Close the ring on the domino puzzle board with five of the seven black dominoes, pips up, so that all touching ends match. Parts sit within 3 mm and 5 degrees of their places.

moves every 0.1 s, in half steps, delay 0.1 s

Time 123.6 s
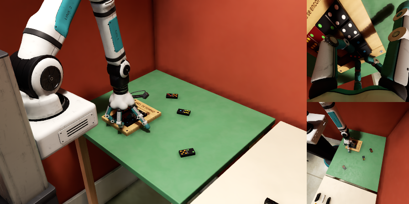C533 R463690513499600500430499429036t500474632i609465633m515521632r485520633l389463630e450529489

R501478498i503499497m501500501
R501478498
R500480496i504498496
R499486497i504498496l499500499
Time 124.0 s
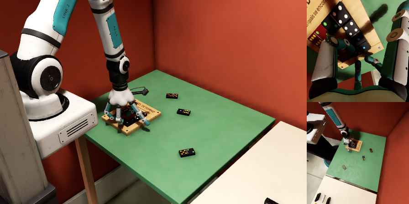C533 R463685514499600500430499429036t500475632i610465632m515521633r485521633l388463630e448526487

R501494498t500499500
Ri501500498
Ri501500499
Rt500499500m500501500r499501500
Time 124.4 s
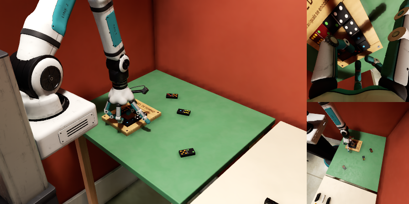C533 R463684513499600500430499429036t500474632i611464631m516521633r485521633l387463629e448525485

R499498497502502501500t500499500m501501500
R501496498502504501500i503499497
R501494498500510500500
R500494500501516498500
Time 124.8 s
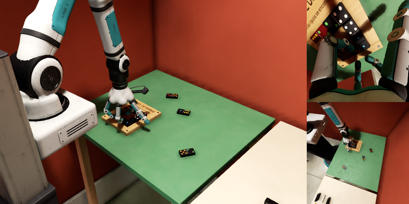C533 R463684513499600500428499431039t500473632i611464631m516522633r484522633l387463629e448525485

R502494501501522498500
R504492502500526500500
R508490506500530500500
R511492509500532500500
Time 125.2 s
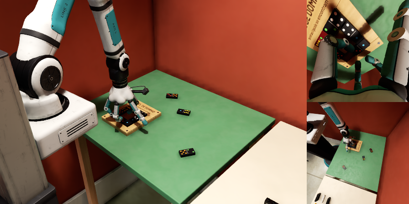C533 R464683514500600500417500444039t500473632i611464631m516522633r484522633l387463629e447524484

R516492513500534500500
R519490517500536500500
R523490522500538500500
R526492526500538500500
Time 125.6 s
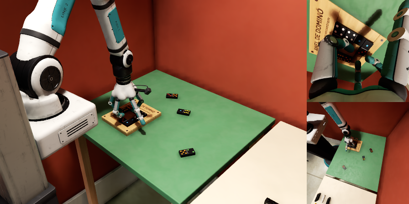C533 R468681518500600500405500469039t500473632i611464631m516522633r484522633l387463629e448524484

R531494530500538500500
R532494533500536500500
R535494532500536500500
R536494532500538500500
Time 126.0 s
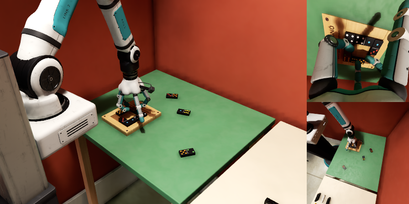C533 R474680525500600500400500497039t500473632i611464631m516522633r484522633l387463629e450526486

R538496535501538498500
R537498537501536498500
R538498539500536500500
R538498539500538500500
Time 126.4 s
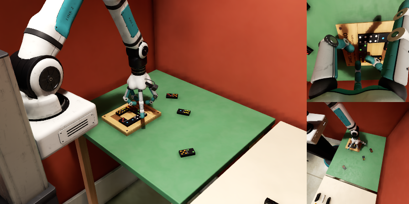C533 R482679533500600500403500525039t500473632i611464631m516522633r484522633l387463629e453529488

R539498542503538499500
R541498543503536499500
R539498542500536500500
R536500539500538500500
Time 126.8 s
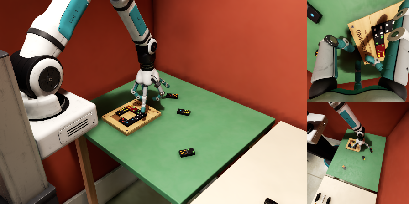C533 R491679543500600500414500552039t500473632i611464631m516522633r484522633l387463629e456535491

R536502539500538500500
R540504540500536500500
R542504541501536498500
R541504538501538498500
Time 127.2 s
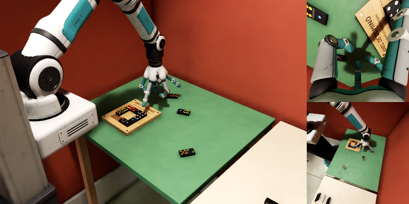C533 R499680553500600499433501574039t500473632i611464631m516522633r484522633l387463629e460542495

R538504535503538499500
R536506532502536501500
R534506529500536500500
R527506528501538498500
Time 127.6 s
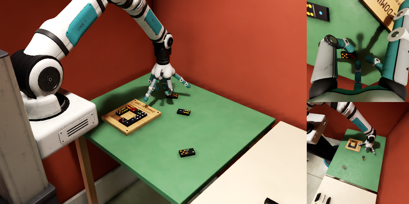C533 R508682561500600499456501590039t500473632i611464631m516522633r484522633l387463629e464550499

R522506526501538498500
R520506525500536500500
R516506519500536500500
R513506512503534499500
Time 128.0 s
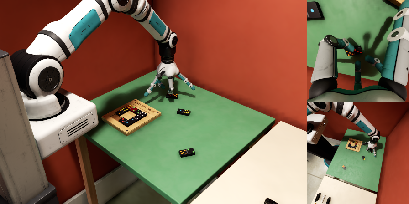C533 R512684567500600499484501599039t500473632i611464631m516522633r484522633l387463629e466557502

R510504506503532499500
R507504505500530500500
R503504503500524500500
R504502502500520500500
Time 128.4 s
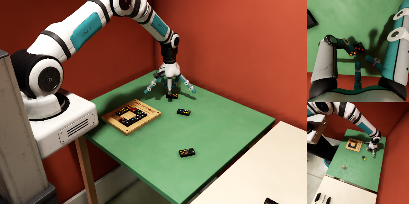C533 R514685569500600499508501600039t500473632i611464631m516522633r484522633l387463629e467561503

R502502496500514500500
R502502496500508500500
hold
R501498498500502500500
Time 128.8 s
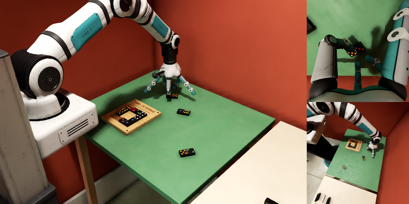C533 R515686569500600499517501599039t500473632i611464631m516522633r484522633l387463629e467562503

hold
hold
hold
R499502497503500499500
R498506499
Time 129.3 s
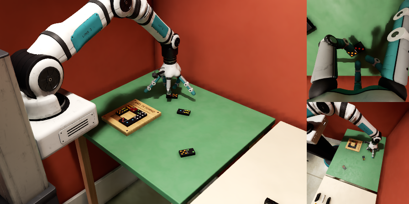C533 R515686569500600499517501598039t500473632i611464631m516522633r484522633l387463629e467562503

R497506501
R497508501502502501500
R498508499
R500508496
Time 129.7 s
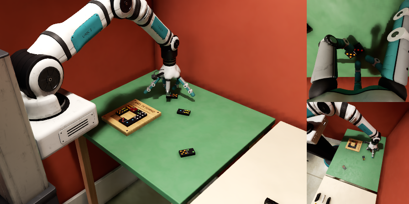C533 R514688570500600500518500598039t500473632i611464631m516522633r484522633l387463629e467563503

R502508496
R501508498
R501508498
R499510497
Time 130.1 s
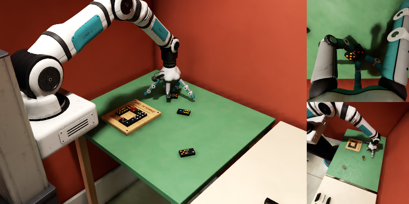C533 R514690570500600500518500598039t500473632i611464631m516522633r484522633l387463629e468564504

R499508497
R501506498
R503506499
R501506498
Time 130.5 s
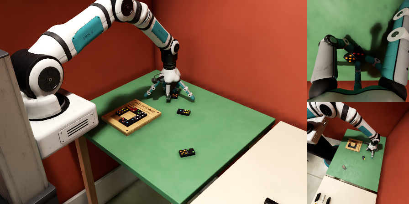C533 R514693570500600500518500598039t500473632i611464631m516522633r484522633l387463629e468566504

R501504498
R501504498
R499504497
R498502499
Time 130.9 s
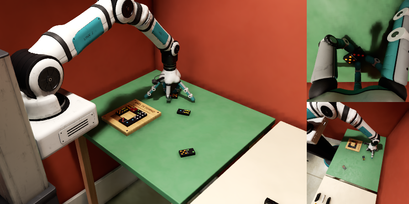C533 R515694570500600500518500598039t500473632i611464631m516522633r484522633l387463629e468567504

R498502499
R501502498
hold
hold
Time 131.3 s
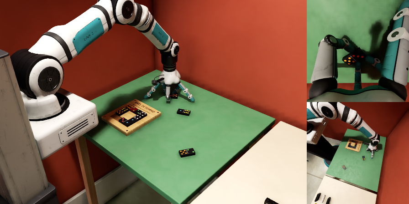C533 R514695570500600500518500598039t500473632i611464631m516522633r484522633l387463629e468568505

Rt500501500i502499498m499500500r500499500
Rt500504500m497497500r502496500
R499500497t500505500m497496500r503496500
Ri501500499m497496500r503496500
Rt500504500m497496500r503496500
Rt500500499m500499499r501499499
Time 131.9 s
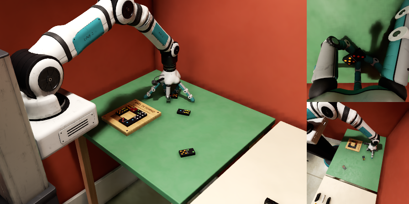C533 R514695570500600500518499598031t500477632i613463629m514519633r486519633l387463629e468568505

Rt500502498i499500501m499498498r501498498l504501504
Rt500503497i495502504r501498497l506502505
Rt500504498i493502506m498497498r502497498l506502505
Ri493502506l506502505
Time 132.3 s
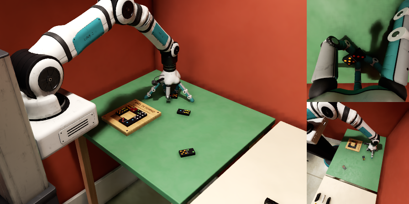C533 R514695570500600500518500598029t500477631i609465632m513518632r487518632l391464633e468568505

Rl506502505
Ri493502506r501497499l506502505
Ri492502506l506502505
hold
Ri493502505m499497499l506502505
